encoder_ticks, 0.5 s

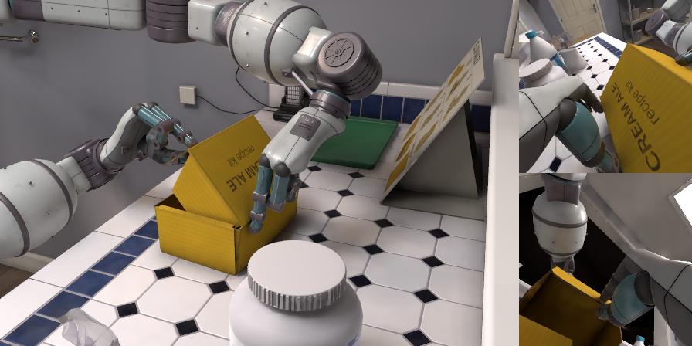R joints 68 16 -83 108 -72 -93 83, 687 103 157, 97 -18 -15, 14 -4 99, 2, tips 23 40 154, 25 69 156, 9 56 79. L joints 107 22 -93 45 129 -83 -69, 850 99 84, -24 1 -97, 5 100 0, 66, tips 19 3 153, 21 -113 157, 9 -54 87. Torso joints 488. Base. Camera 1149 -580 474, -39 82 -41, 90 43 0
2816,2235,1106,3272,1232,986,2989,2,23,40,154,25,69,156,9,56,79,3268,2294,995,2563,3521,1101,1259,66,19,3,153,21,-113,157,9,-54,87,488,0,0,2048

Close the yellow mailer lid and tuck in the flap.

2805,2232,1115,3272,1256,985,2977,8,23,36,153,25,77,156,9,55,81,3269,2294,994,2564,3521,1100,1259,65,22,-1,155,22,-116,157,9,-54,86,488,0,0,2048
